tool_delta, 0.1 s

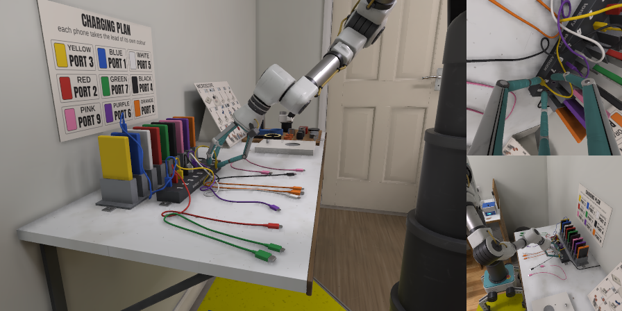R -57 244 889, -58 78 23, -76 -62 22, 31, tips 0 -14 200, 23 10 200, -22 13 199. Base. Camera 286, 0 25 97, 100 2 0

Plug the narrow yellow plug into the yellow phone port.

R500502501500500500484t500508500i500500501m500500500 B500500500
